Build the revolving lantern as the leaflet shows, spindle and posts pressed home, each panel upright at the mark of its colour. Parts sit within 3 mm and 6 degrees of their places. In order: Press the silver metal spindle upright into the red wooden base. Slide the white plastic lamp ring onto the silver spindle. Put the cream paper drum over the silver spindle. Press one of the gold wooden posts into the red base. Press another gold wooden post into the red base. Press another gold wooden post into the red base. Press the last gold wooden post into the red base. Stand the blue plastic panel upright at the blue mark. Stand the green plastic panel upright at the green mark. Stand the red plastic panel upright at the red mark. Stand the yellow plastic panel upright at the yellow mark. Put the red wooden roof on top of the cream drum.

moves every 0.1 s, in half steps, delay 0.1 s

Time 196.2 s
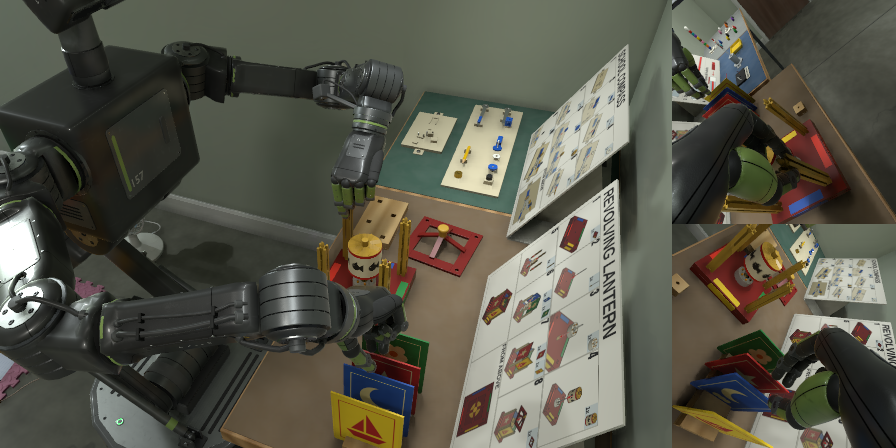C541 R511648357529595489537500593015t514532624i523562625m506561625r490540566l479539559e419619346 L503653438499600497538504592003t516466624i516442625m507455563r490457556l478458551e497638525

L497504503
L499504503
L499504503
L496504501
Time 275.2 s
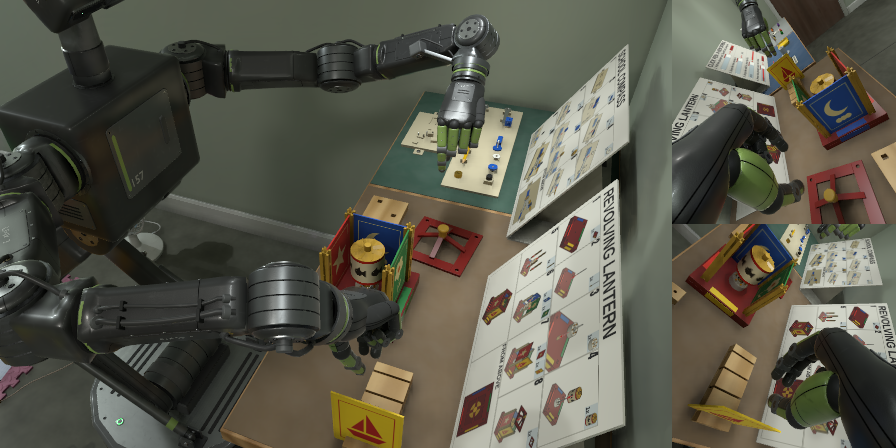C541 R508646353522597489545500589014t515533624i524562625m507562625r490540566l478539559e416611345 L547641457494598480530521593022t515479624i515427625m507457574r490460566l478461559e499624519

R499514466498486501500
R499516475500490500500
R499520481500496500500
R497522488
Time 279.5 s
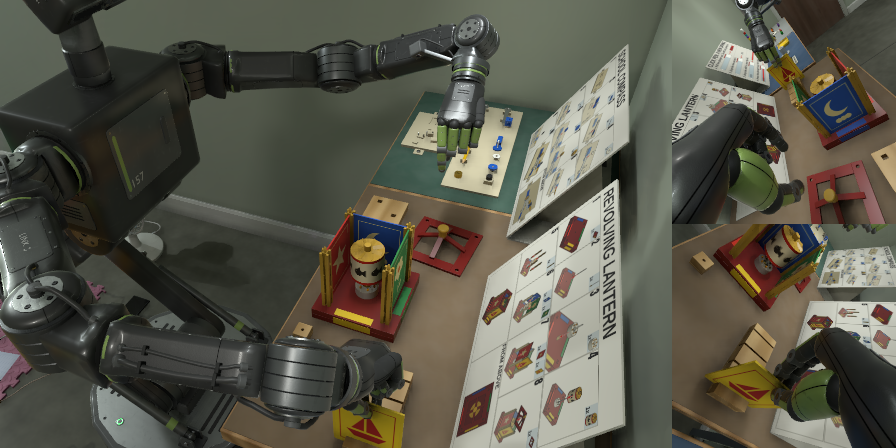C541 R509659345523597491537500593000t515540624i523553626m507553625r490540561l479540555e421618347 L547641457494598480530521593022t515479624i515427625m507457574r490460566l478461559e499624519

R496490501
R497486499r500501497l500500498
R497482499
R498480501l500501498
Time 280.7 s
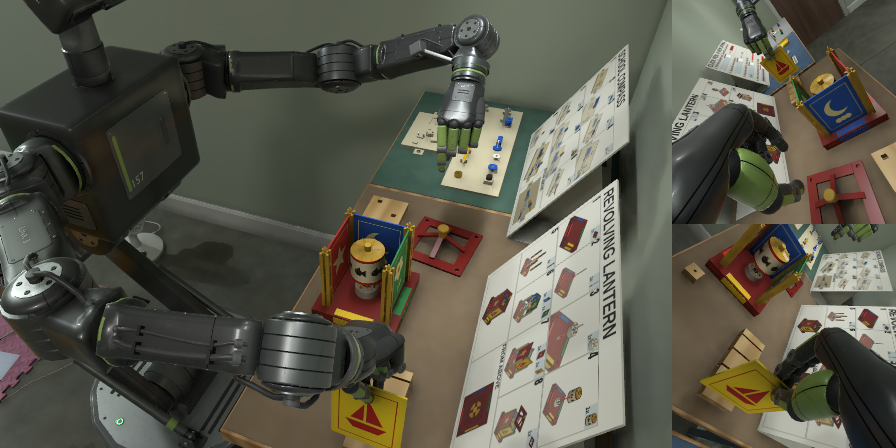C541 R509650345523597491537500593000t515540624i523553626m507554625r490543556l478542551e423614349 L547641457494598480530521593022t515479624i515427625m507457574r490460566l478461559e499624519

hold
hold
R497492503
R494484507502500499500
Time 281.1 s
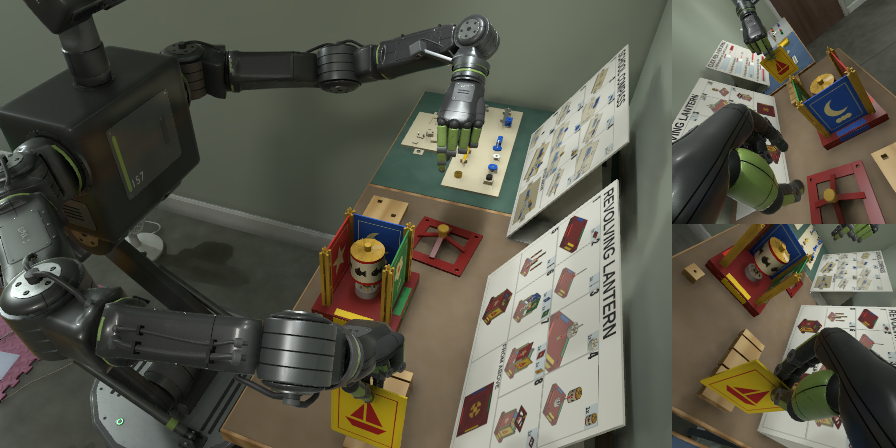C541 R509650346523597491537500593000t515540624i523553626m507554625r490543556l478542551e423614349 L547641457494598480530521593022t515479624i515427625m507457574r490460566l478461559e499624519

R494476511506500498500
R495470515505500496500
R493464520507500495500
R492460523507502497500
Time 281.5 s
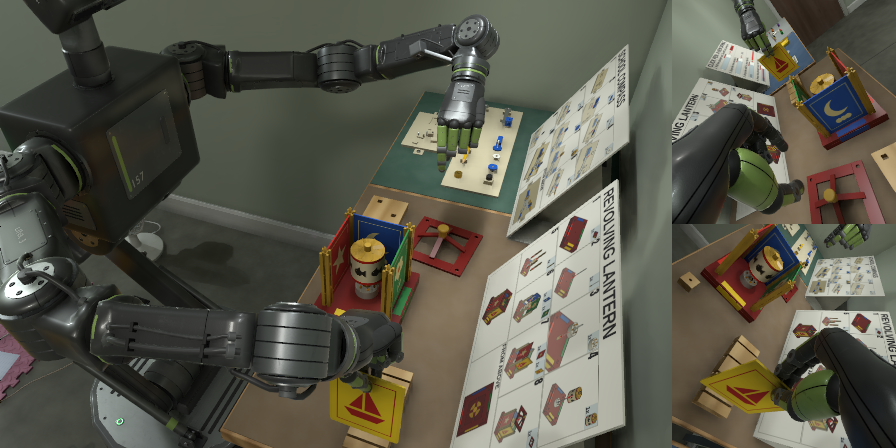C541 R509646348524597494537497593000t515540624i523553626m507554625r490543556l478542551e421613348 L547641457494598480530521593022t515479624i515427625m507457574r490460566l478461559e499624519

R491460525506502498500e488482496
R492460529504500499500
R493460531
R494464533
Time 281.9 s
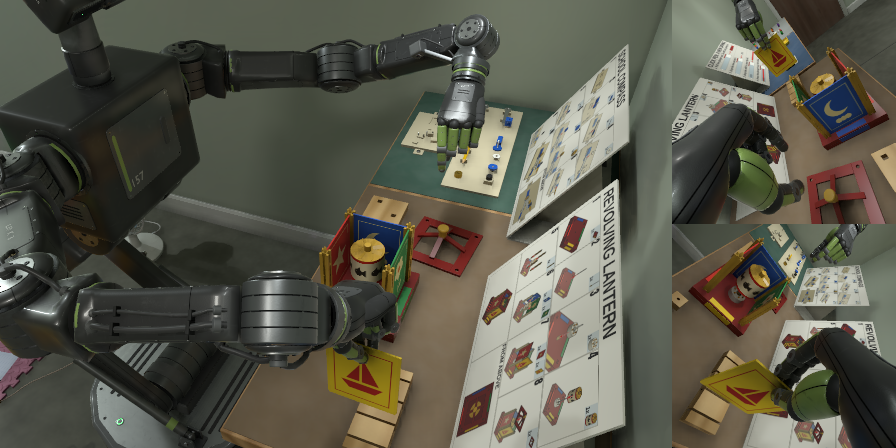C541 R507638353526596497537492592000t515540624i523553626m507554625r490543556l478542551e418610347 L547640457494598480530521593022t515479624i515427625m507457574r490460566l478461559e499624519

R494464533
R494464535
R495464536
R494466539
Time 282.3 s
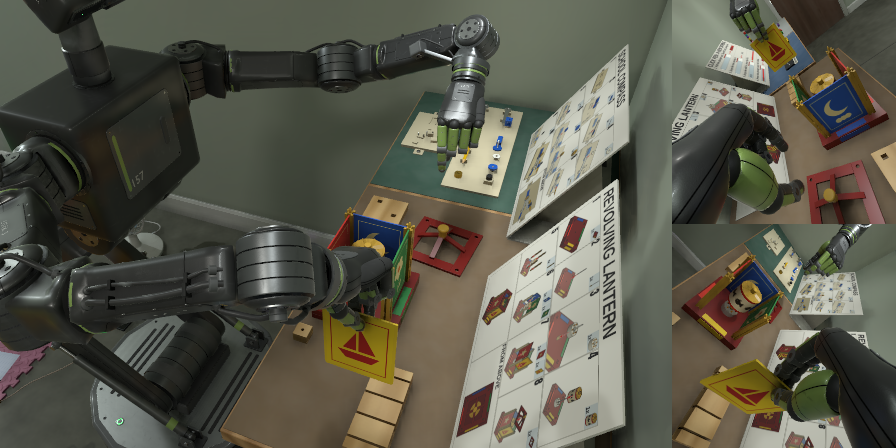C541 R506631360526596498537492592000t515540624i523553626m507554625r490543556l478542551e417607347 L547641457494598480530521593022t515479624i515427625m507457574r490460566l478461559e499624519

R494470539
R496472538
R495474541
R495474543e500482506
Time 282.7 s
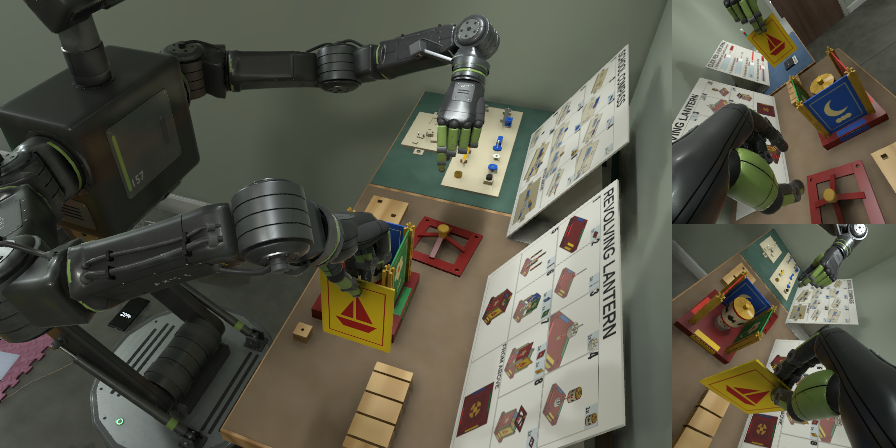C541 R506624368526596498537492592000t515540624i523553626m507554625r490543556l478542551e417604347 L547641457494598480530521593022t515479624i515427625m507457574r490460566l478461559e499624519

R495476543
R495480541
R497484540
R498486539
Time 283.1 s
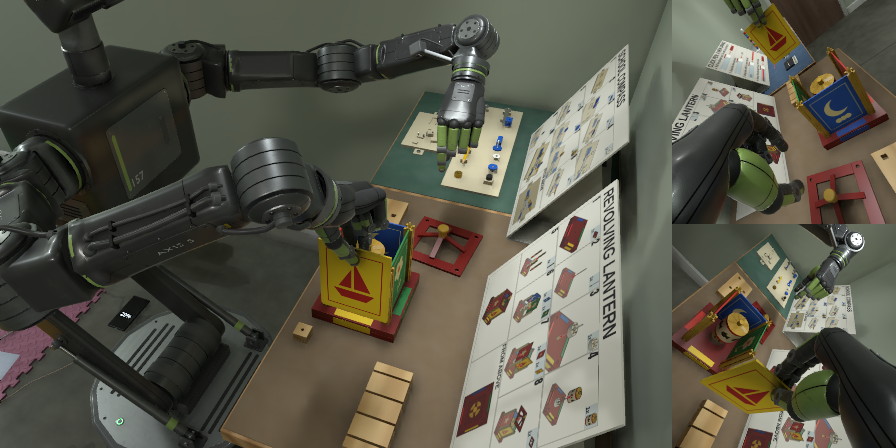C541 R505620376526596498537492592000t515540624i523553626m507554625r490543556l478542551e417601348 L547641457494598480530521593022t515479624i515427625m507457574r490460566l478461559e499624519

R500488543
R499488546t500510497i499494498m499494497
R498490548
R498490548
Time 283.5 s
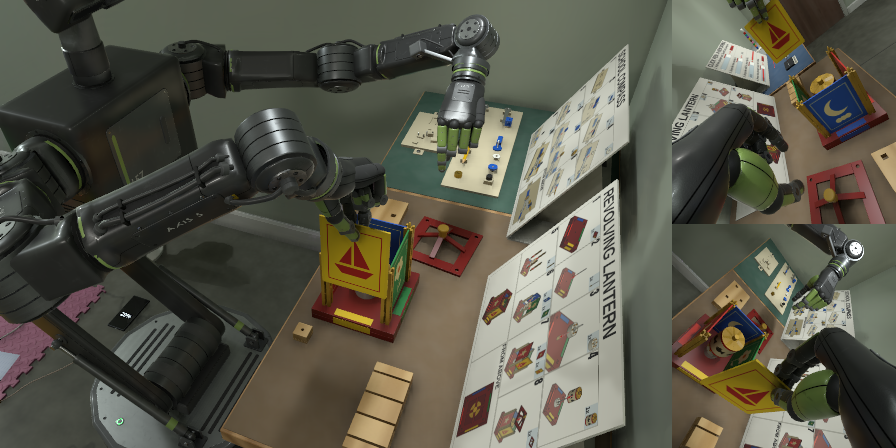C541 R505618385526596498537492592000t515540624i523553626m506554625r490543556l478542551e419599350 L547641457494598480530521593022t515479624i515427625m507457574r490460566l478461559e499624519

R498494548e506488510
R498496548e506488510
R499498546e508492510
R500500543
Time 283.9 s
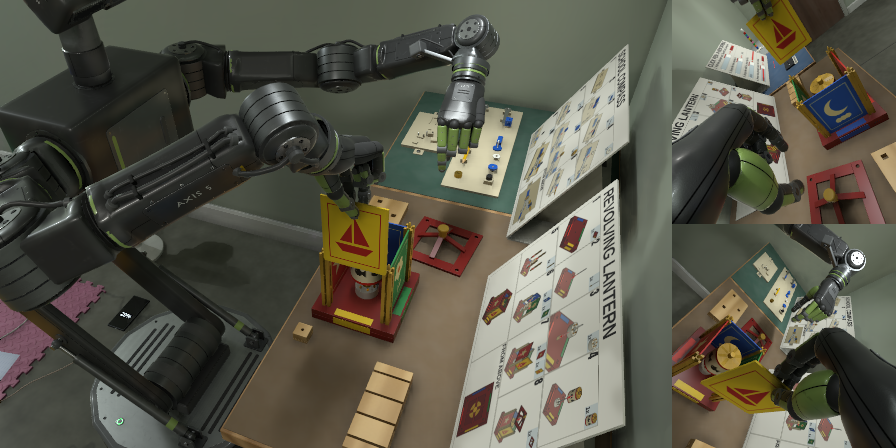C541 R505617396526596497537492592000t514540624i523553626m506553625r490543556l478542551e420597352 L547641457494598480530521593022t515479624i515427625m507457574r490460566l478461559e499624519

R500506537
R498510529
R497510520502500499500
R497508514
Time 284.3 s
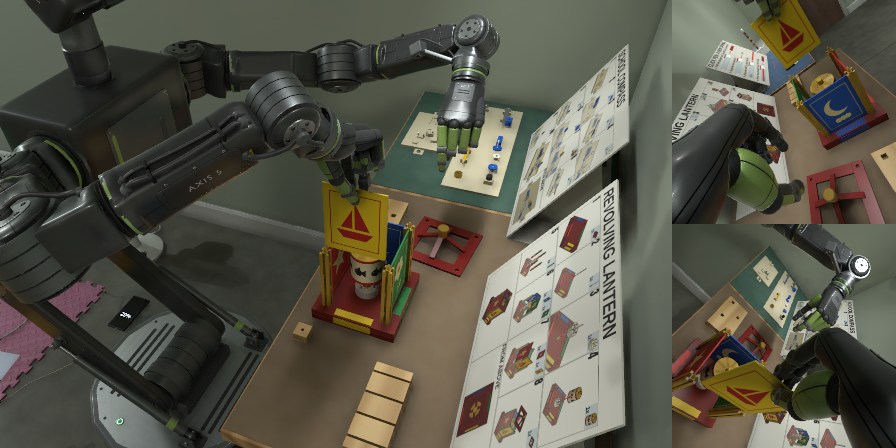C541 R506618404526596497537492592000t514540624i523553626m506553625r490543556l478542551e422596353 L547641457494598480530521593022t515479624i515427625m507457574r490460566l478461559e499624519

hold
hold
R498498501
hold
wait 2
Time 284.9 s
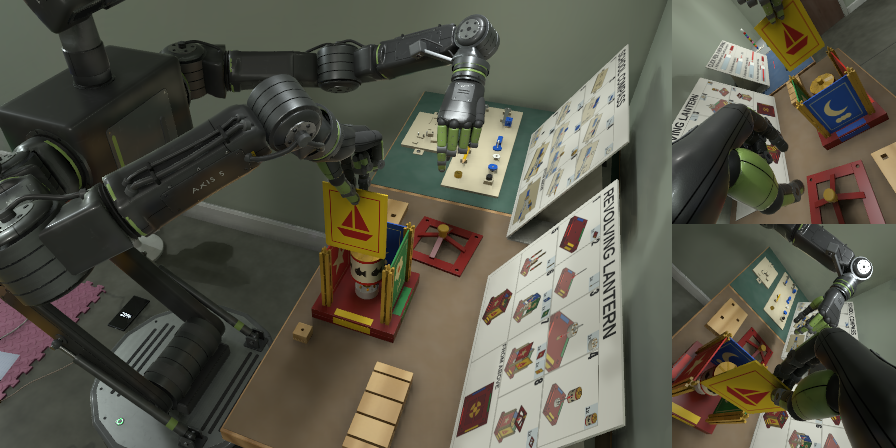C541 R506619406526596498537491592000t514540624i523553626m506553625r490543556l478542551e422597353 L547641457494598480530521593022t515479624i515427625m507457574r490460566l478461559e499624519

R497500499
R497502499500502500500
R499504498
R499504498
R499504498
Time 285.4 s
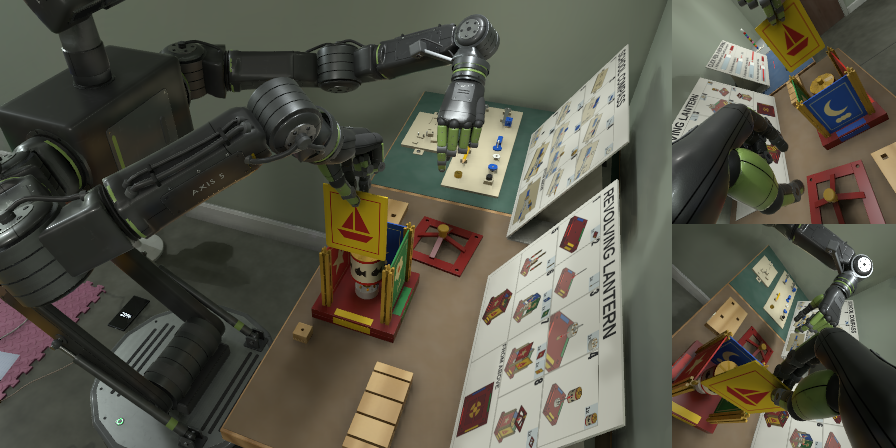C541 R506620405526596498538491592000t514540624i523553626m506553625r490543556l478542551e422597353 L547641457494598480530521593022t515479624i515427625m507457574r490460566l478461559e499624519

R500506500
R498508501
R497506499
R497504499
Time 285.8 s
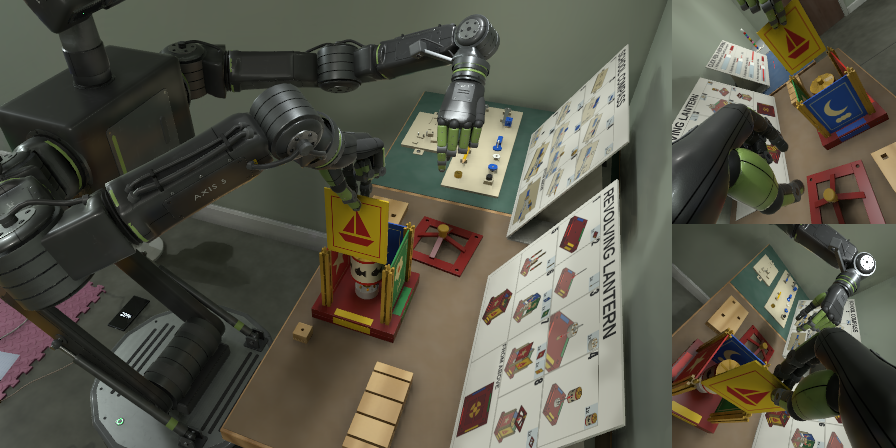C541 R506622405526596498538492592000t514540624i523553626m506553625r490543556l478542551e422598353 L547641457494598480530521593022t515479624i515427625m507457574r490460566l478461559e499624519

hold
hold
R497498499
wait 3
R499498503
R499500503499502503500
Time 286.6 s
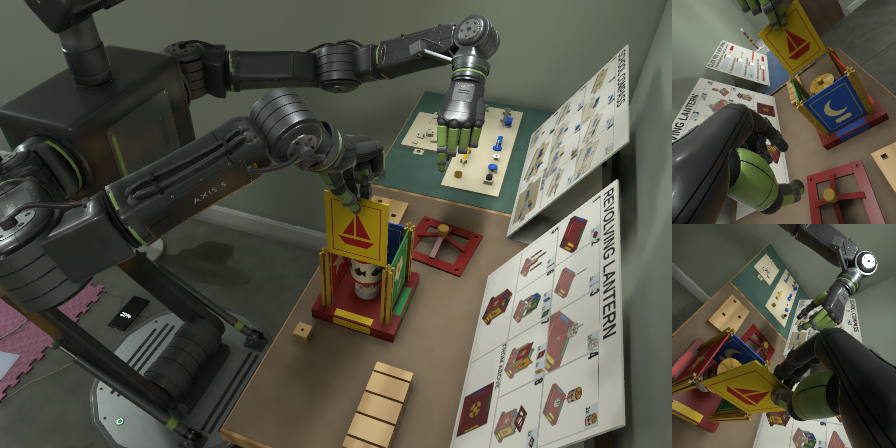C541 R506623405526596498538491592000t514540624i523553626m506553625r490543556l478542551e422599352 L547641457494598480530521593022t515479624i515427625m507457574r490460566l478461559e499624519

R499504503
R500506500
R498508501
R498508501
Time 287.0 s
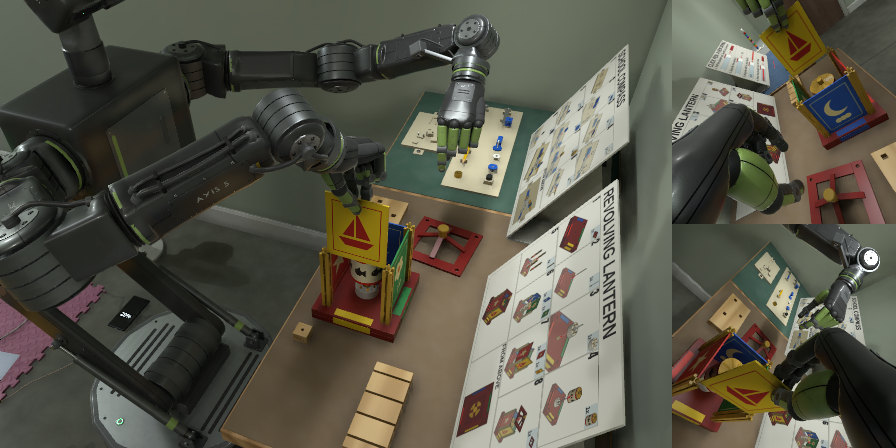C541 R507624405525597497539492592000t514540624i523553626m506553625r490543556l478542551e423599353 L547641457494598480530521593022t515479624i515427625m507457574r490460566l478461559e499624519

R498510501
R498510501
R498508501
R497506499
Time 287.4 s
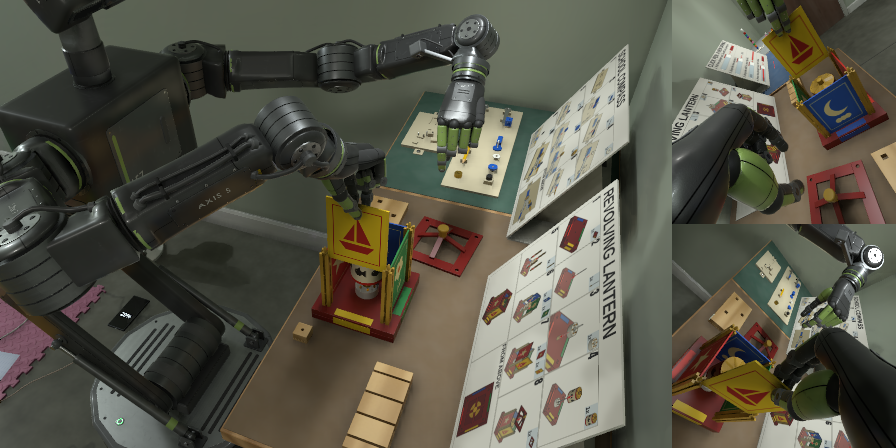C541 R507626405525597497539492592000t514540624i523553626m506553625r490543556l478542551e423600352 L547641457494598480530521593022t515479624i515427625m507457574r490460566l478461559e499624519

hold
R498500501
hold
hold
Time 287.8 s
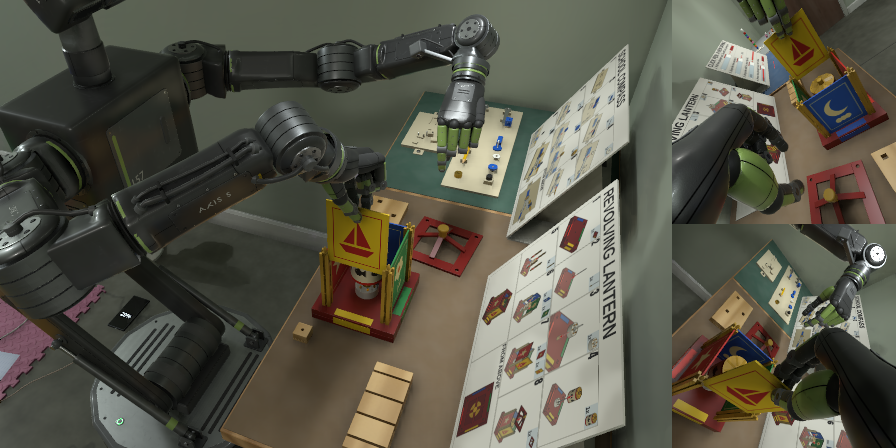C541 R507628405525597497539492592000t514540624i523553626m506553625r490543556l478542551e422601352 L547641457494598480530521593022t515479624i515427625m507457574r490460566l478461559e499624519

hold
R497502499
R497506499e500500500
R497508499e500500500
R498508501e499504498
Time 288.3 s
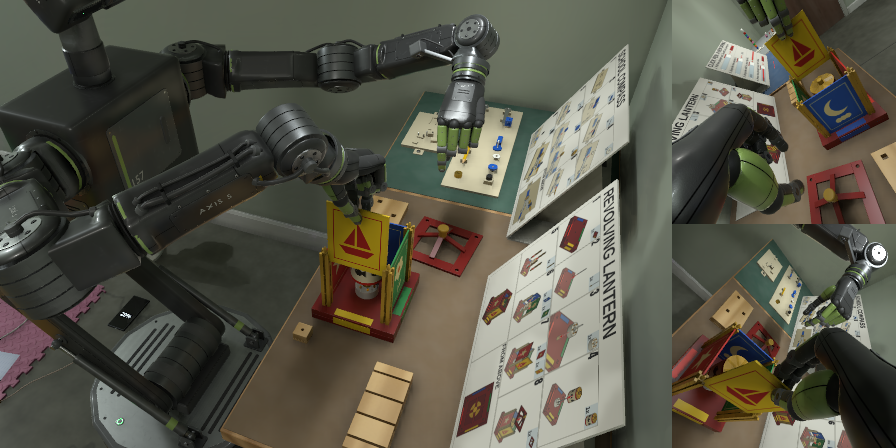C541 R507629405525597497539492592000t514540624i523553626m506553625r490543556l478542551e422601352 L547641457494598480530521593022t515479624i515427625m507457574r490460566l478461559e499624519

R498514501e501508497
R496518501e499510496
R496520500e499510496
R496520500
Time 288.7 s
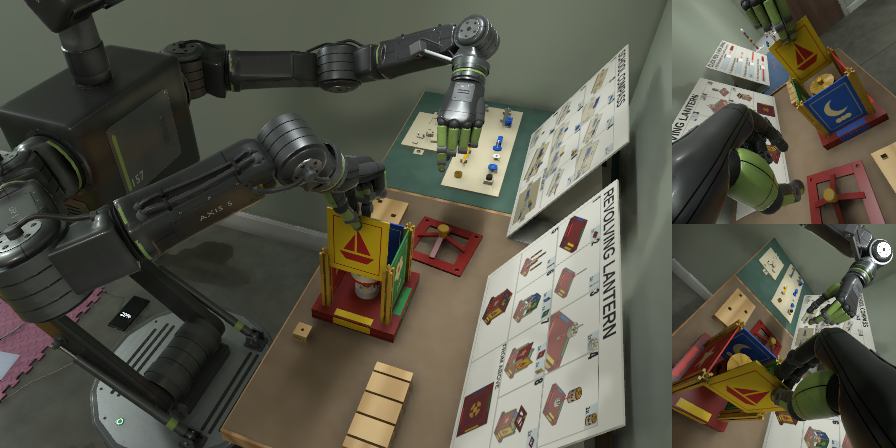C541 R507632405525597497539492592000t514540624i523553626m506553625r490543556l478542551e422602351 L547641457494598480530521593022t515479624i515427625m507457574r490460566l478461559e499624519

R497518499
R497518499
R497520499
R498520501t501511496m500495498
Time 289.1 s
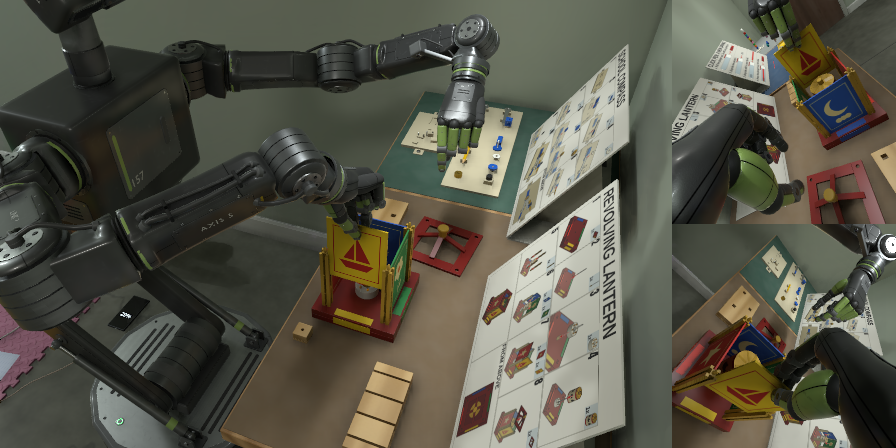C541 R507636405525597497539492592000t514540624i523553626m506553625r490543556l478542551e422604350 L547641457494598480530521593022t515479624i515427625m507457574r490460566l478461559e499624519

R498518501
R498514501
R496510501
R496506501
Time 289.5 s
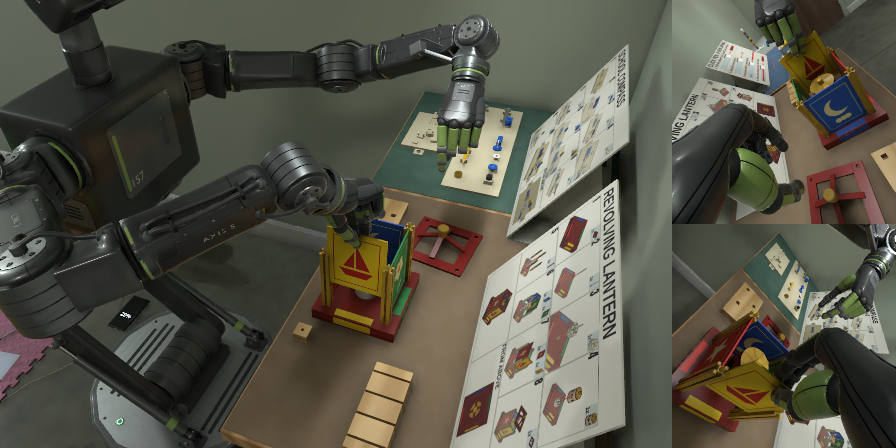C541 R507641405525597497539492592000t514540624i524553626m506554625r490543556l478542551e421606350 L547641457494598480530521593022t515479624i515427625m507457574r490460566l478461559e499624519

hold
hold
R498498501
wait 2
R498500501
R498502501
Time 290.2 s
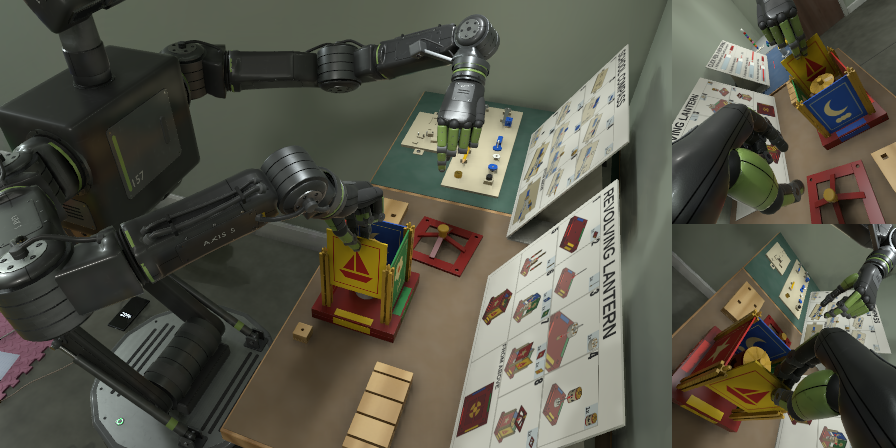C541 R506642405525597497539492592000t514540624i524553626m506554625r490543556l478542551e421607349 L547641457494598480530521593022t515479624i515427625m507457574r490460566l478461559e499624519

R497506499
R497510499
R497514499
R496518500
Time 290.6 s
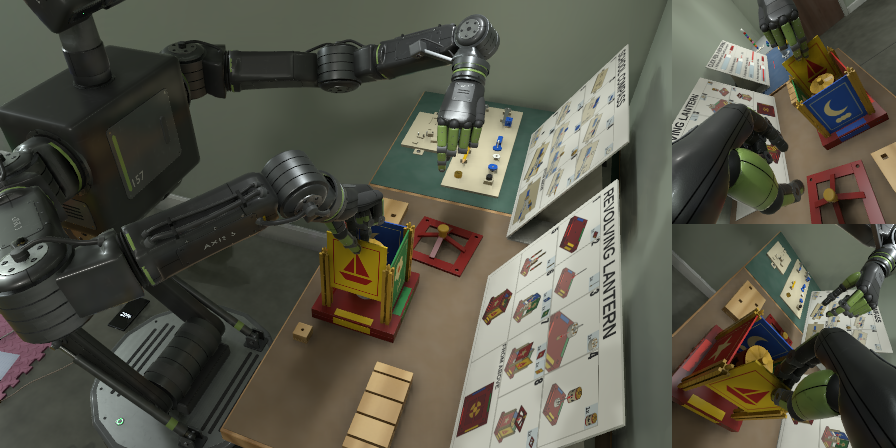C541 R507644405525597497539492592000t514540624i524553626m506554625r490543556l478542551e421608349 L547641457494598480530521593022t515479624i515427625m507457574r490460566l478461559e499624519

R496518500
R497518499e499506498
R498518501e500502500
R496520501
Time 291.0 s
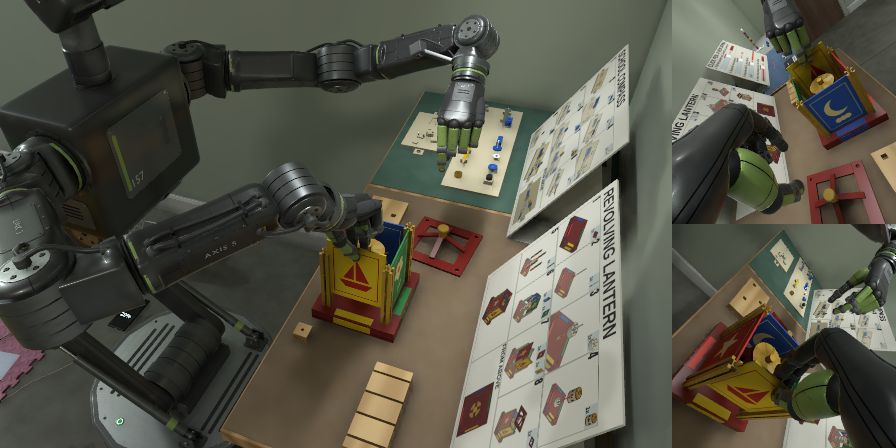C541 R506648405525597497539492592000t514540624i524553626m506554625r490543556l478542551e421609348 L547641457494598480530521593022t515479624i515427625m507457574r490460566l478461559e499624519

R497520503
R499518503
R499516503
R498514501
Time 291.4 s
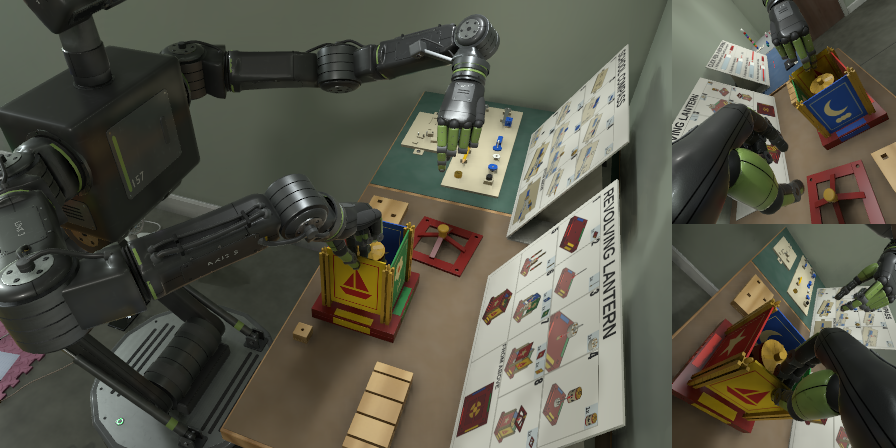C541 R506652405525597497539492592000t514540624i524553626m506554625r490543556l478542551e421611348 L547641457494598480530521593022t515479624i515427625m507457574r490460566l478461559e499624519

R497508499
R497504499
hold
hold
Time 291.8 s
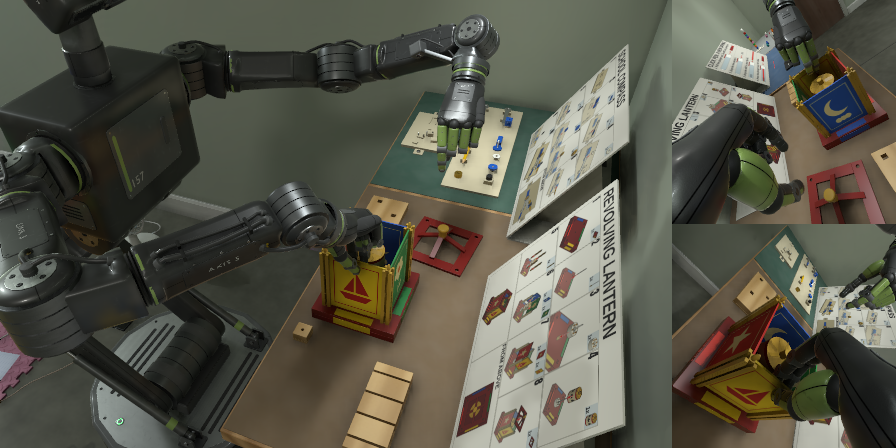C541 R506655405525597497539492592000t514540624i524553626m506554625r490543556l478542551e421612348 L547641457494598480530521593022t515479624i515427625m507457574r490460566l478461559e499624519

hold
Rt501505499i499497499m500497499
Rt499500500i500499500m500499500
Rt500498500i500502500m500502500
Rt500496500i500504500m500504500
Rt500494499i500508499m500507499r500499502l500499501
Rt501495500r500498506l501497503
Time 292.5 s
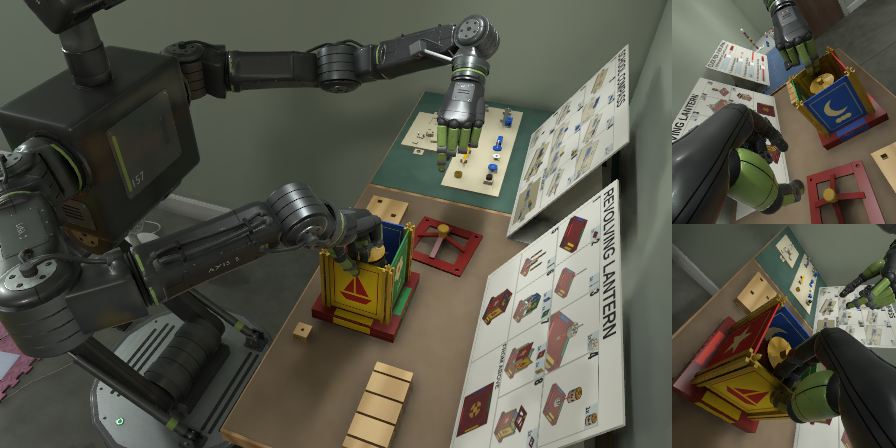C541 R506655405525597497539492592004t514537625i523556626m507556626r490543556l478542551e421612348 L547641457494598480530521593022t515479624i515427625m507457574r490460566l478461559e499624519

Rt501497500i500504500m500503500r500499504l500498505
Rr500497504
Rr500498504l500500502
Ri500499500r500499504l501500502
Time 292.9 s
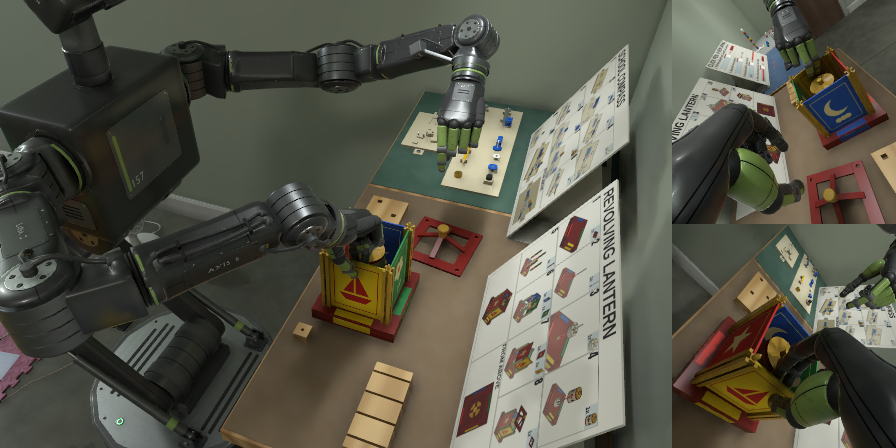C541 R506655405525597497539492592013t515533624i524561626m507561625r490541562l478539556e421612348 L547641457494598480530521593022t515479624i515427625m507457574r490460566l478461559e499624519

Rr500501503
Rr500500502l500500502
Rr500500501l500500502
R498494501 L497498499500496500500
R498486501l500500502 L497500499502492499500
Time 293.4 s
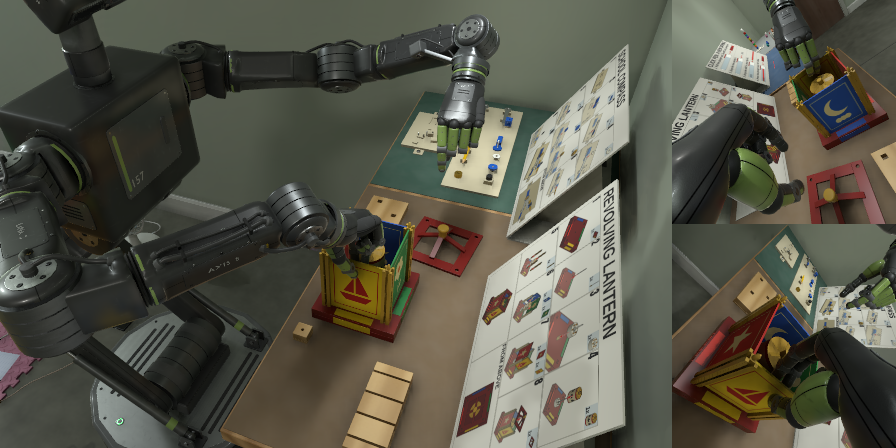C541 R506655405525597497539492592012t515533624i524560625m507560625r490540566l479539558e421612348 L547641457494598480530521593022t515479624i515427625m507457574r490460566l478461559e499624519

R498478501 L497504499506488500500e496504517
R498470501 L497510497508482499500
R498466501t500499500i500501500m500501500 L500514496508476499500
R498464501 L501518493509472501500
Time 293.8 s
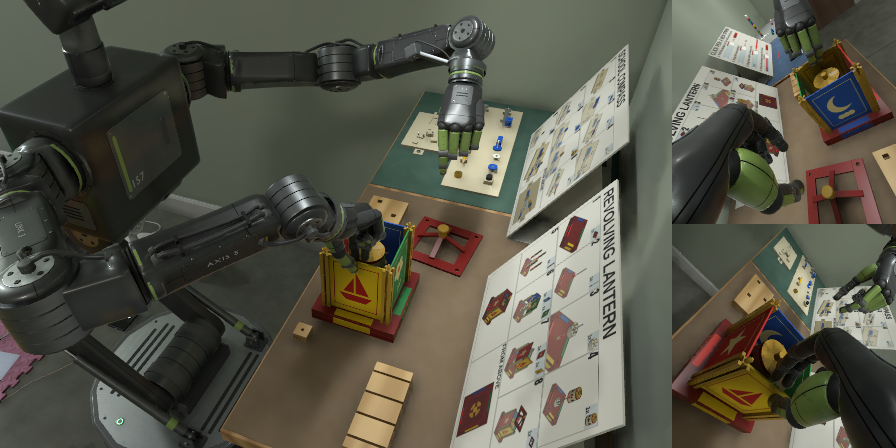C541 R506651405525597497539492592012t515533624i524560625m507560625r490540566l478539560e421611348 L547642456496599483521517596022t515479624i515427625m507457574r490460566l478461559e499626522

R498466494503500501500t500497500i500503500m500503500 L501520493511470500500
R495472483t500498500e495492498 L500522494511470500500
R496476467505500502500t500496500i500505500m500505500e489494494 L500522494510472498500
R495476455508500503500 L500524494508476499500
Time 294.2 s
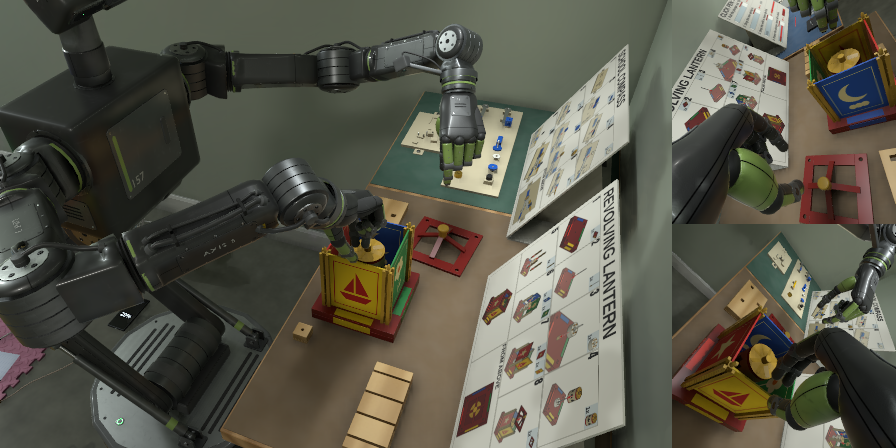C541 R506645403525597498539492592017t515531624i524563625m507563625r490540566l478539560e421608348 L548647455498600490500510600022t515479624i515427625m507457574r490460566l478461559e498629527

R496480448508500503500t500495500i500505500m500504500 L500526496508478499500
R496486448505500502500i500503500 L501528497507480501500
R496490452505502502500t500496500i500503500m500503500 L501528497506484500500
R496494457505502502500i500502500 L500528496506488498500
